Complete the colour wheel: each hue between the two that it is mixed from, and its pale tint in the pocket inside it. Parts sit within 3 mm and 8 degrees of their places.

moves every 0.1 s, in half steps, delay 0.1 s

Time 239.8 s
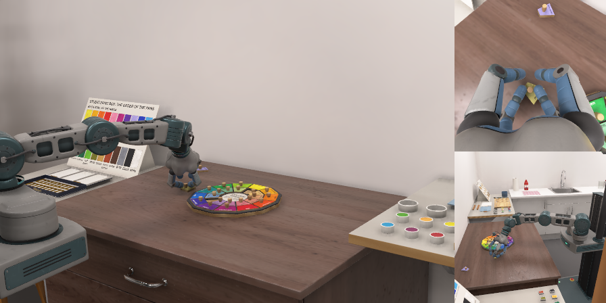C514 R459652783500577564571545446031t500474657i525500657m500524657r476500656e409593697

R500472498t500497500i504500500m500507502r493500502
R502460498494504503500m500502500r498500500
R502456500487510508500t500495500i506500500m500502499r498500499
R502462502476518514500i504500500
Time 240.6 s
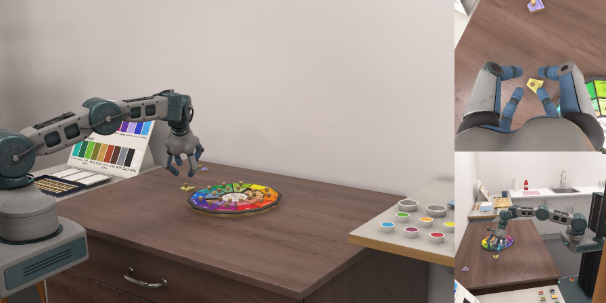C514 R459641782500590544554538425048t500467657i533500657m500534657r467500657e411581705

R503500504451542511500
R500506500458536506500
R500514502468530502500
R498524502478522499500
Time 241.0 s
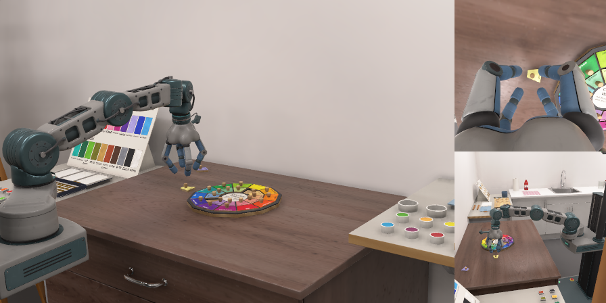C514 R459642781500599512527512404050t500465657i535500657m500534658r466500657e415579718

R500530502484514500500
R498520502
hold
R500502500
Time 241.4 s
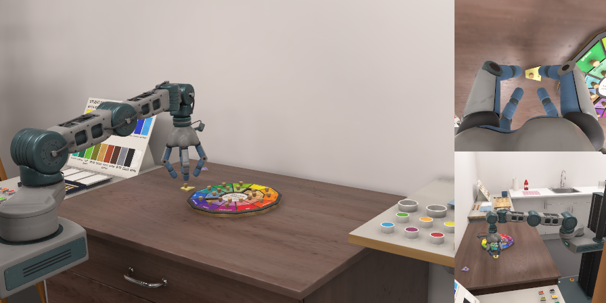C514 R459646781499600500515500401050t500465657i535500657m500534658r466500657e417588724

hold
R500500500
hold
R500510498
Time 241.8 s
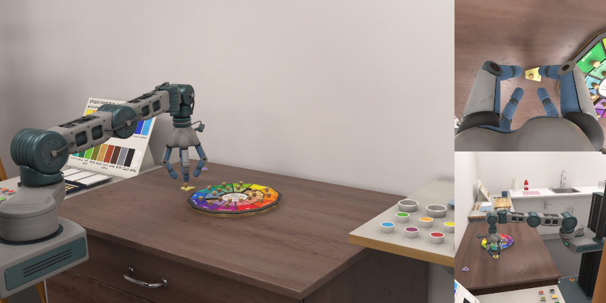C514 R459647781500600500515500401050t500465657i535500657m500534658r466500657e416589724

R499528494500496500500
R499538492t500512500i488500500m500488500r512500500
R499534496
R502522498t500512500i488500500m500487500r512500500
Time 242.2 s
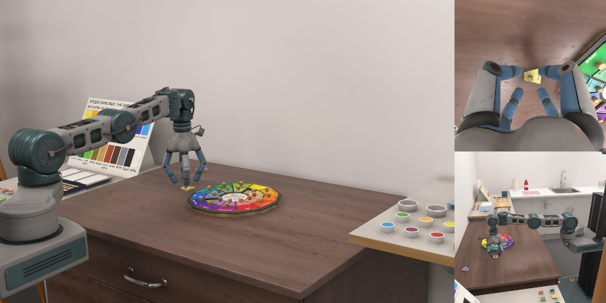C514 R459651780500600500517500401046t500468658i533500658m500532658r468500658e415594723

R502512500t500512500i488500500m500487500r512500500
Rt500511500i488500500m500488500r512500500
R498502500t500503499i495500498m500495498r505500498
Rt500506497i490500495m500490495r510500495
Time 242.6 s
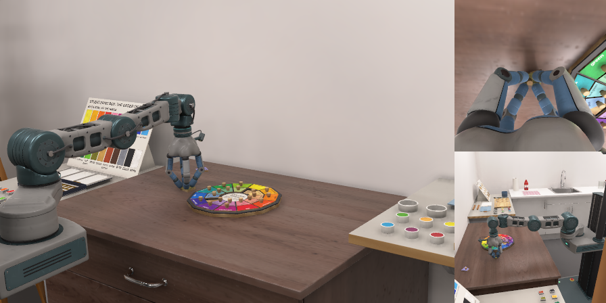C514 R459654780500600500517500401013t500484658i517500658m500516658r483500658e415597723

R500502500t500509495i486500492m500486492r514500492
R502494500t500510495
R500482500
R509468495500490498500t500507497i490500495m500490495r510500495
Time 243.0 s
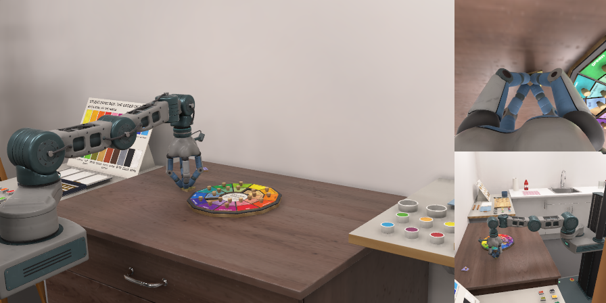C514 R459654780500600500517500401008t500487656i513500656m500513656r487500656e415597723

R524458486502474498500t500505497i493500496m500492496r508500496
R549462473502456498500i492500496m500491496r509500496e542466480
R573466459502438498500t500507497i490500495m500489495r510500495
R598480448501424496500t500508496i488500494m500488494r512500494
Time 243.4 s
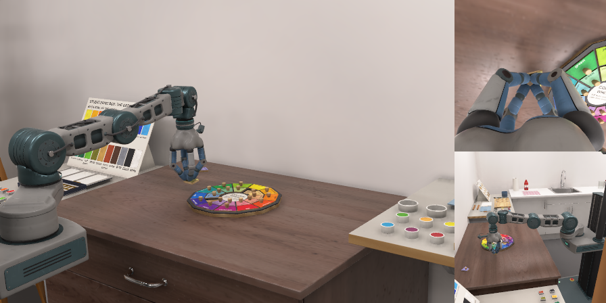C514 R463647778501600501534500406008t500486656i513500656m500513656r486500656e419592721

R614488437503414493500m500487493
R621496430503410492500
R622500432501410492500
R609506444499414492500
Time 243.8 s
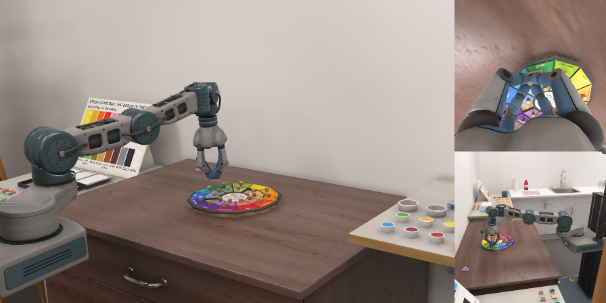C514 R486644765505600504581498441007t500487656i513500656m500513657r487500656e436592713

R591508455499422492500
R566510466499436494500
R546510479499456496500
R527510488500474498500
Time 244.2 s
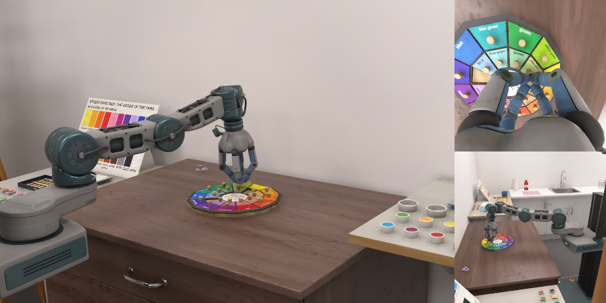C514 R505645756508599506600493494007t500487656i513500656m500513657r487500656e453595704

R512506496
R504500499t500506497i490499494m500490494r510499495
Rt500505498i492499496m500492496r508499496
Rr508499496
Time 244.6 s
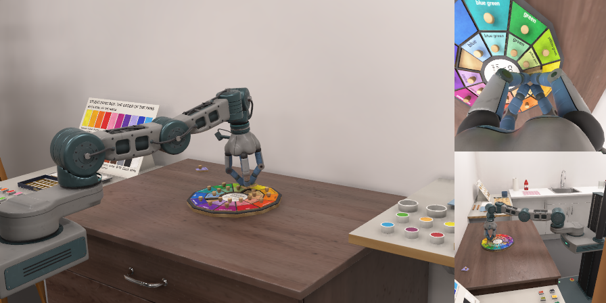C514 R509646754508599507600492505008t500487656i513500656m500513657r487500656e456596702

R500500500i492499496r508499496e491500505
R500508502i491499496e476506514
R498516502e462510519
R498518500e464514517
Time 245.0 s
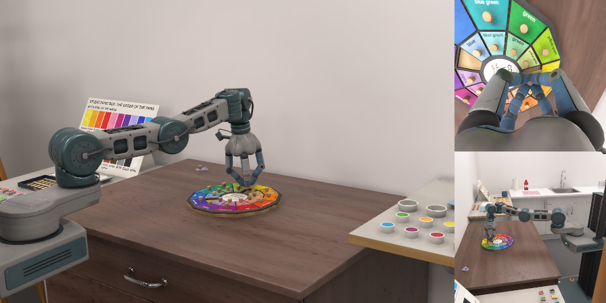C514 R509647754507599508600492505008t500486657i513500656m500513657r486500656e454596703

R498516498500500498500t500507497i489499494m500489495r510499495e474512514
R500514498t500508496i487499493m500488494r511499494e483516508
R500512500t500506497i490499495m500490495r509499496e487518508
R500508502t500502499i497500498m500497498r503500498
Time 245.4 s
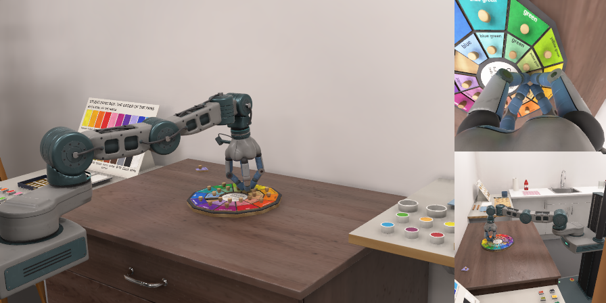C514 R509651754507599508600492505008t500487657i513500656m500513657r486500656e449597706

Rt500499500i501500500m500501500r499500500
Rt500496500i503500500m500503500r497500500
R498498500t500494500i505500500m500505500r495500500e492492503
R498482500t500489501i510500501m500510500r490500501e493474505
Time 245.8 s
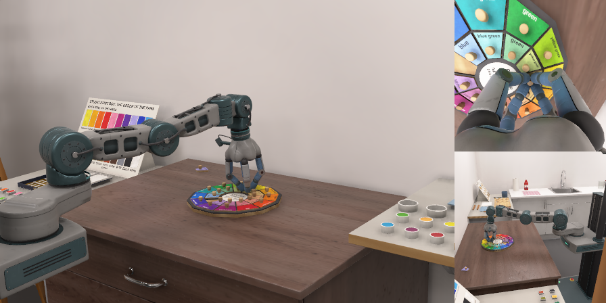C514 R509651754508599508600492505011t500486656i515500657m500515657r485500656e448599706

R498466502i507500501m500507500e495460505
R493458511504506497500i507500501m500507501r493500501e483454506
R484460527509514495500t500497500i505500500m500505500r496500500e467454511
R469468551515524492500e450466517
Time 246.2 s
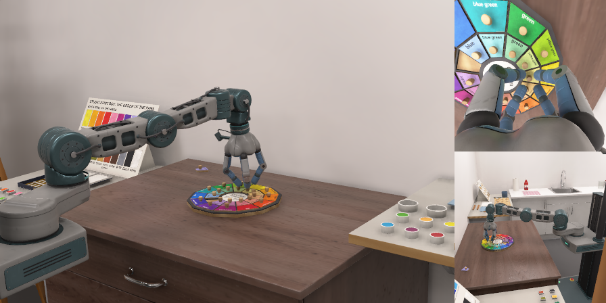C514 R509646755509599508600491504029t500475657i523500657m500523657r476500657e446591707

R461478568521532491500t500498500i503500500m500503500r497500500e439482523
R453488585527538490500t500498500e431492526
R447494596535544491500t500498500i502500500m500502500r497500500e420502523
R438496606542546494500t500498500i502500500m500502500e416508522
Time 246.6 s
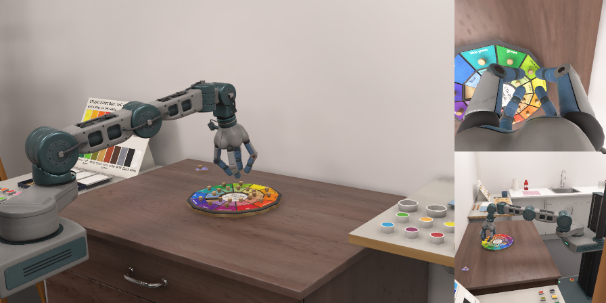C514 R501641769517596520597486480036t500473657i527500657m500527657r473500657e434586711

R437500610546546498500t500498500i503500500m500503500r498500500e418514520
R435502614549546503500t500498500i502500500m500502500e426520521
R436502620551544507500t500498500i502500500m500502500r498500500e435524523
R436500620554542513500e443528522
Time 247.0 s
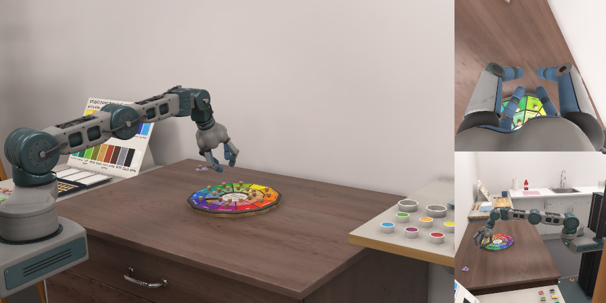C514 R488641792529587541584497447041t500470657i530500657m500530657r470500657e418588716

R436502616555538516500t500499500i501500500m500501500e448532521
R438502608555534520500e456534520
R443506599551528521500
R453512583543522520500e478520519
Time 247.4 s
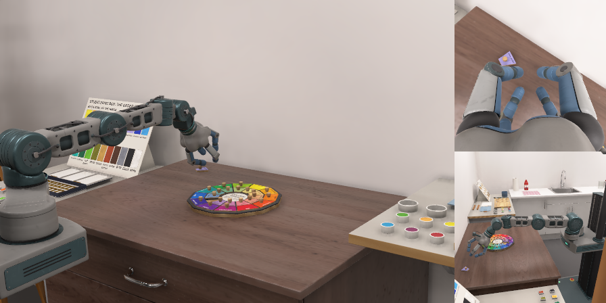C514 R476640817534571562565530430044t500469657i531500657m500531657r469500657e408594720

R465516568535516517500e488514518
R478518547526510512500
R486522530517506508500
R494516515509502505500
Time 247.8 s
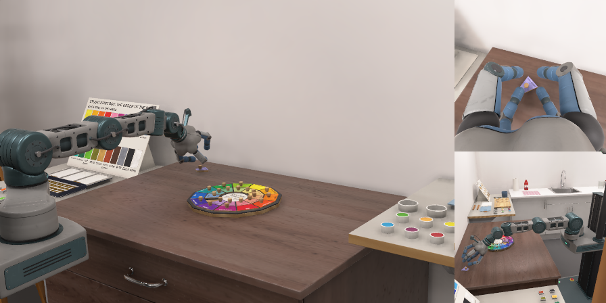C514 R468643832535558574550555433044t500469657i531500657m500531657r469500657e405598724

hold
hold
hold
hold
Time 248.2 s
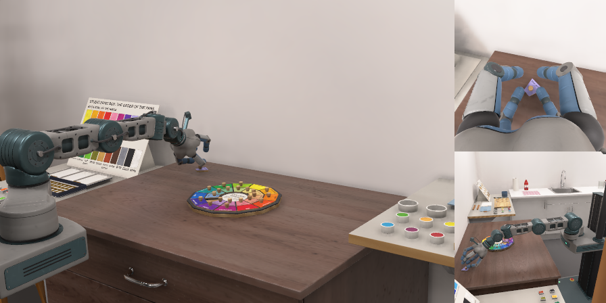C514 R467645834534556576548559435044t500469657i531500657m500531657r469500657e405600725

R505516507t500502499i497500499m500497499r503500499
R510530515t500505498i492500497m500492497r508500497
R510534515t500501500i499500500m500499500r501500500
R505524509t500502500i496500499m500496499r504500499
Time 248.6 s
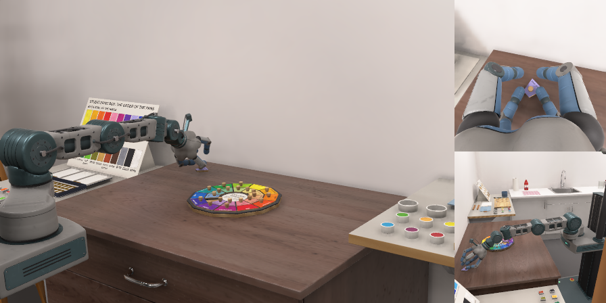C514 R468648835534556576548559435039t500471656i529500657m500529657r471500657e407601726

R498514502t500501502i499500502m500499502r501500502
R498510498t500509501i492500501m500492501r508500501
R499508496t500511500i490500501m500491501r509500501
Rt500505500i497500500m500497500r503500500
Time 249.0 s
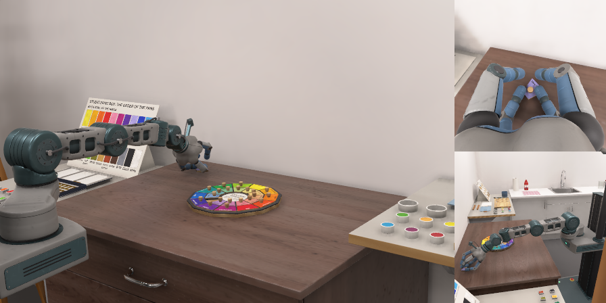C514 R468652836534556576548559435032t500474658i525500657m500525657r475500657e408603727

Rt500503498i494500497m500494497r506500497
R502500500t500504497i491500495m500490495r510500495
Rt500507496i488500494m500487494r513500494
R500500500
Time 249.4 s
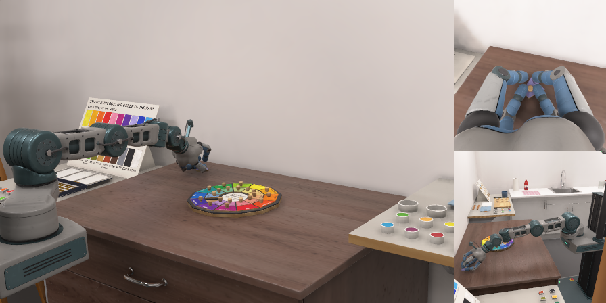C514 R468652836534556576548559435018t500482656i516500655m500519656r481500656e408603727

R497492496i496500498
R497478492
R493464479500506500500
R488458461500514500500e453480478
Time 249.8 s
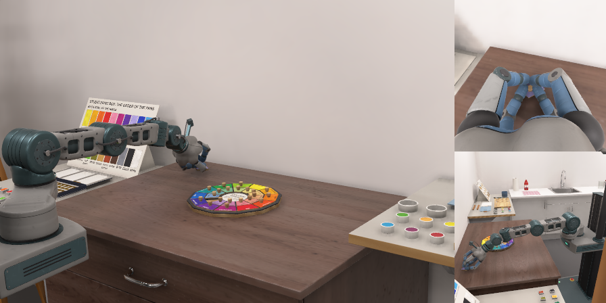C514 R468650835534556576548559435013t500486654i509500652m500518656r482500656e407602726

R483462436500522500500e430480465
R483470411500530500500e418480451
R480484388498538500500e406480438
R476492372498542500500e403484431
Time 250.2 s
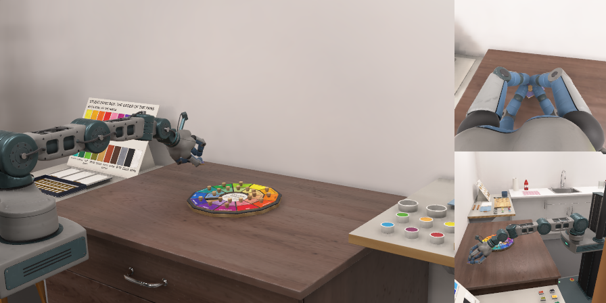C514 R466643823544555571539559429013t500486654i509500652m500518656r482500656e394598719

R473498368498544500500
R478502372498544500500
R483512391498538500500
R487522411498532498500
